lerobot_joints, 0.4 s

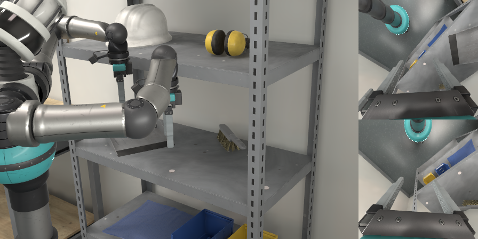R joints 87 10 -73 88 -94 107 -103, 399 40 259, 0 0 -100, 0 100 0, 80. L joints -2 110 14 129 -67 87 -139, 272 294 288, 0 0 -100, 0 100 0, 80. Torso joints 424. Camera 305 -1161 763, 10 93 -35, 99 -12 -4
{"right_j1.pos": 87.1, "right_j2.pos": 10.2, "right_j3.pos": -72.6, "right_j4.pos": 87.8, "right_j5.pos": -93.7, "right_j6.pos": 106.7, "right_j7.pos": -103.5, "right_grip.pos": 100, "left_j1.pos": -2.2, "left_j2.pos": 109.7, "left_j3.pos": 14.3, "left_j4.pos": 128.8, "left_j5.pos": -67.4, "left_j6.pos": 86.6, "left_j7.pos": -139.1, "left_grip.pos": 100, "t1.pos": 423.7}

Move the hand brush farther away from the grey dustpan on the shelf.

{"right_j1.pos": 86.9, "right_j2.pos": 10.3, "right_j3.pos": -72.7, "right_j4.pos": 87.8, "right_j5.pos": -93.8, "right_j6.pos": 106.6, "right_j7.pos": -103.5, "right_grip.pos": 100, "left_j1.pos": -2.4, "left_j2.pos": 109.6, "left_j3.pos": 14.1, "left_j4.pos": 128.9, "left_j5.pos": -67.7, "left_j6.pos": 86.4, "left_j7.pos": -139.0, "left_grip.pos": 100, "t1.pos": 384.6}
